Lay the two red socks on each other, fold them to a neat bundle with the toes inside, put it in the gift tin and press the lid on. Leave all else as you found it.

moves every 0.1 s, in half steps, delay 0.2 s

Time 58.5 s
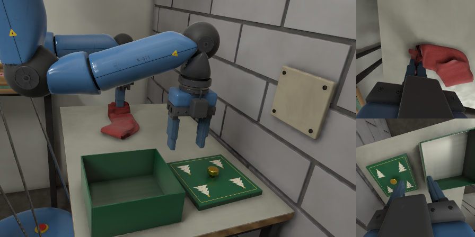C522 R510575394500600499406500466060e434537381 L453596505495599513537514408008e378538479

L509486478512504507500
L509488478513504505500
L508490479513504505500
L506492479511504504500
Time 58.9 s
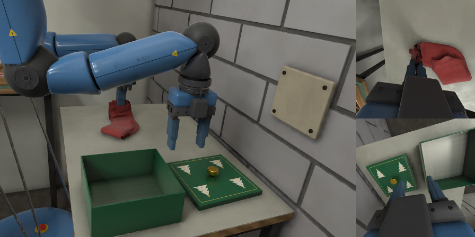C522 R510575394500600499406500466060e434537381 L455593500491597524534526410008e380538480

L505494481509504504500
L506496485509502504500
L504498489507502503500
L503498493
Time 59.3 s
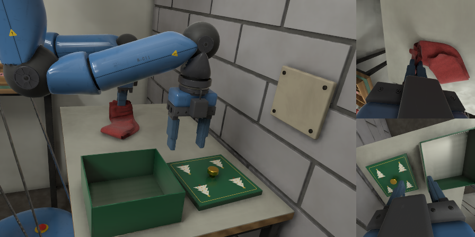C522 R510575394500600499406500466060e434537381 L456592496489594532531534411008e383538480

hold
hold
hold
hold
L502500494506502502500
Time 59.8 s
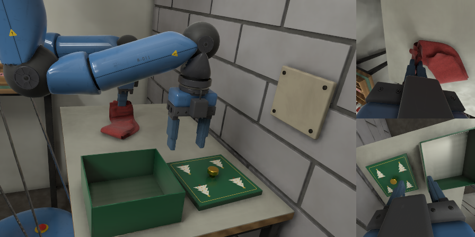C522 R510575394500600499406500466060e434537381 L456591495489593534530536412008e383538480

L505500487509504504500
L506502483511504504500
L505504481513504505500
L507504477518506505500
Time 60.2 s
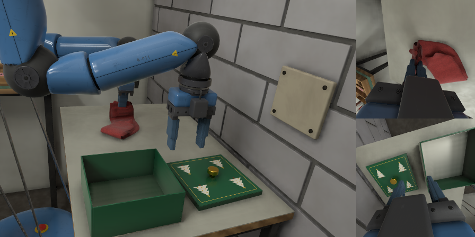C522 R510575394500600499406500466060e434537381 L457592493487591539527541413008e385538480

L508506473518506505500
L508508473518506505500
L508510473519506505500
L508514473518506505500
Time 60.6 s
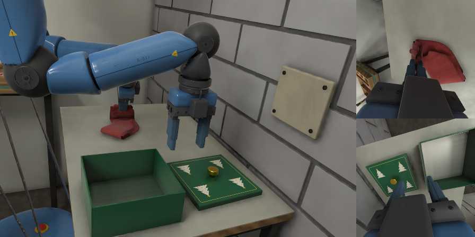C522 R510575394500600499406500466060e434537381 L459593488486584552522554418008e390538478

L511516472518506505500
L507518475516504504500
L507518477514504503500
L507518481511504504500
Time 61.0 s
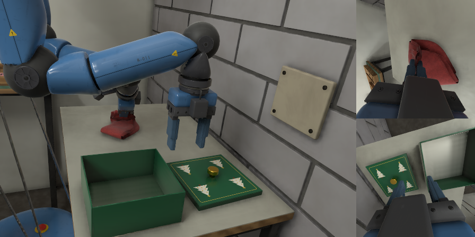C522 R510575394500600499406500466060e434537381 L461597482486576564517565426008e397537474

L506516485509504504500
L504510491506502500500
hold
hold
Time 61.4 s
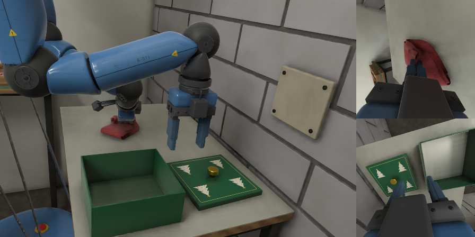C522 R510575394500600499406500466060e434537381 L462600478486570570514571431008e401536471

hold
hold
L500502494
L501502487499500502510
L500496494
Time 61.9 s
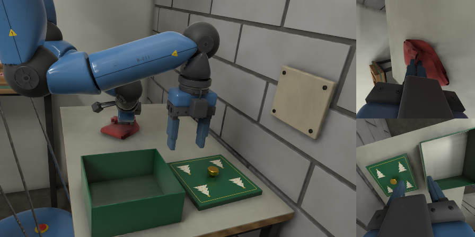C522 R510575394500600499406500466060e434537381 L462600478486570570514571431008e402536471

L499490502498500499524
L498486506
L498488506500500500509
L501492503
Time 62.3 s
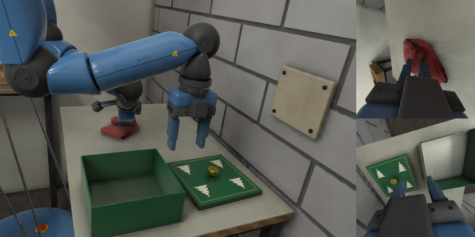C522 R510575394500600499406500466060e434537381 L462598477486571569514570430032e401536471

L501496496
L502496488498500499500
L503498480496500499500
L506496474492500499500
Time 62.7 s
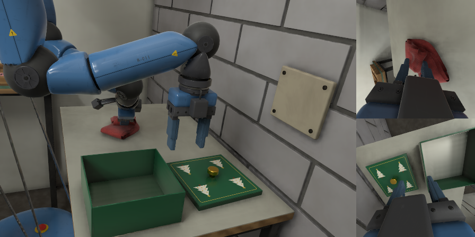C522 R510575394500600499406500466060e434537381 L462597477486571569514570430034e401536471

L506494472488500498500
L506490474481500495500
L505486476474500494496
L502480484472500496500
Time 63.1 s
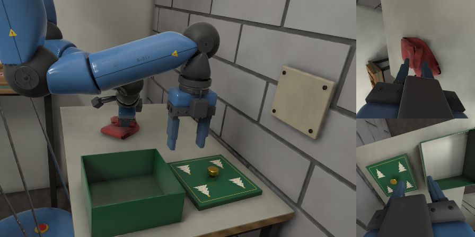C522 R510575394500600499406500466060e434537381 L464596471488578562515563424034e401536471

L502476490470500495490
L500476500470500495500
L499480508470500495490
L495486518469500492500
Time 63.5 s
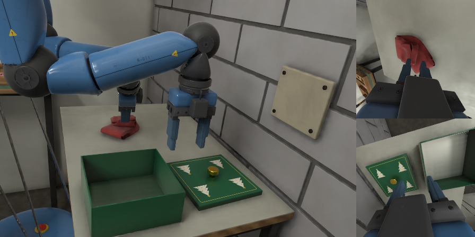C522 R510575394500600499406500466060e434537381 L464591468491590542517543411024e395537475

L493490523469500492493
L494496528470500495500
L493500529470500495500
L493504529471498493500
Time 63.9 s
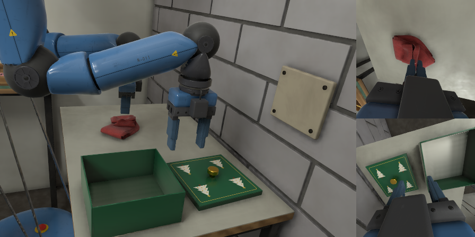C522 R510575394500600499406500466060e434537381 L463589473496598519519520404007e388538479

L494506526472500494500
L496504516482500495500
L500500506494500498503
L500500500500500500503
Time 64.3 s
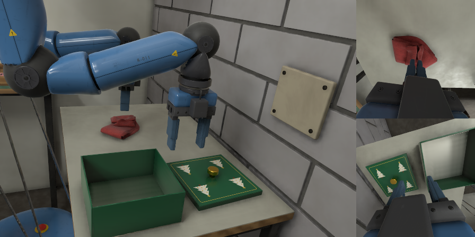C522 R510575394500600499406500466060e434537381 L462590479500600500519500402007e382538480

L501500498502500501503
L500500500502500501503
L500498500500500500496
hold
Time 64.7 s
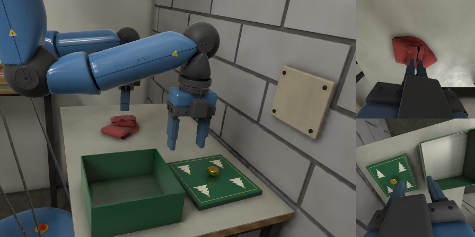C522 R510575394500600499406500466060e434537381 L462590478500600500519500402010e382538480

hold
hold
L498508516500496500500
L498516533500494500500
L496522539500496500500
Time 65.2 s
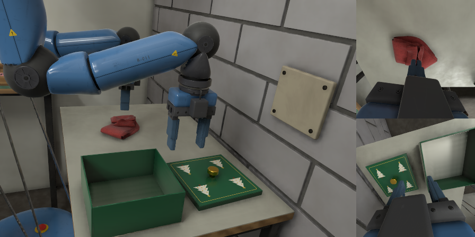C522 R510575394500600499406500466060e434537381 L462590479500600500520500402002e382538480

L493528536
L493532529
L493532523
L497530514
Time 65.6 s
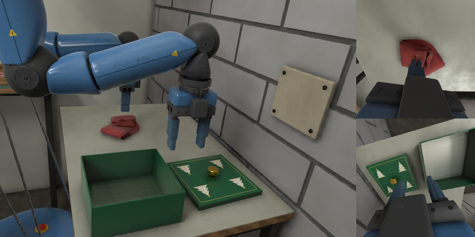C522 R510575394500600499406500466060e434537381 L461595487500600499522500402002e381538480

L497528507
L499522502
L501516498
L503508493
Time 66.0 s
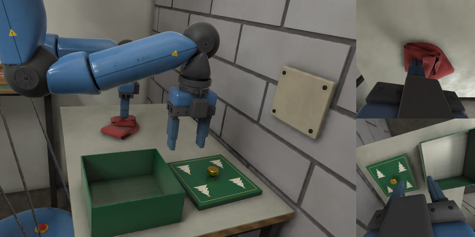C522 R510575394500600499406500466060e434537381 L460602490500600500522500402002e381538480

L502504488
L503500486
L504498484
L505498482
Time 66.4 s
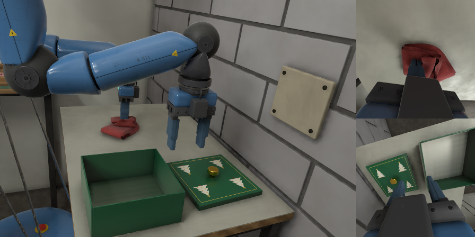C522 R510575394500600499406500466060e434537381 L461604488500600500522500402002e381538480

L503496482
L503492480
L505490481
L505492481
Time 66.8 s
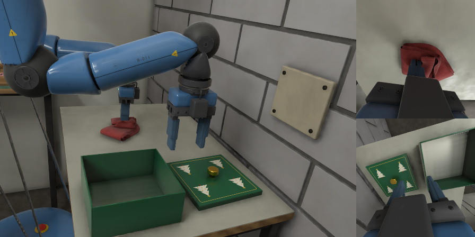C522 R510575394500600499406500466060e434537381 L461603484500600500522500402002e382538480

L505496481
L506498479
L504500478
L504502478
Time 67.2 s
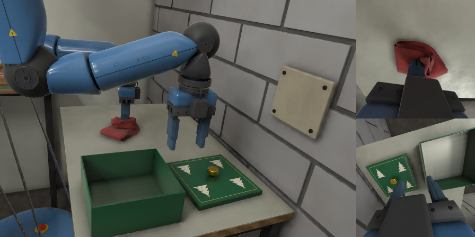C522 R510575394500600499406500466060e434537381 L463602480500600500522500402002e383538480

L505504476
L506504474
L506504472
L506504472
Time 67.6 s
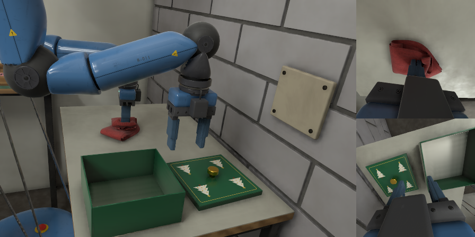C522 R510575394500600499406500466060e434537381 L464603474500600500522500402002e384538480

L506502474
L505498476
L507492477
L505484481
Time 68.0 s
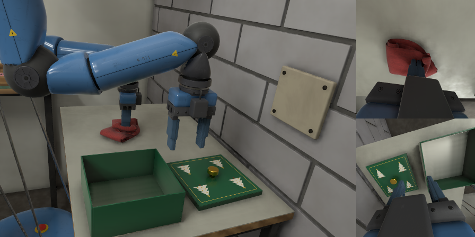C522 R510575394500600499406500466060e434537381 L465603469500600500522500402002e386538480

L503472486
L501458498
L498448512
L492450533
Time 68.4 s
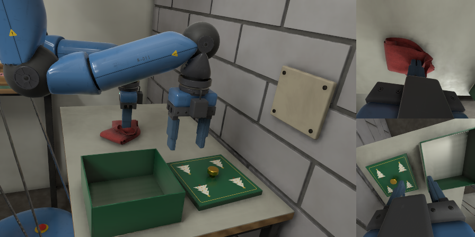C522 R510575394500600499406500466060e434537381 L466598465500600500522500402002e387538479

L487456551
L484466565
L483474573
L483482577
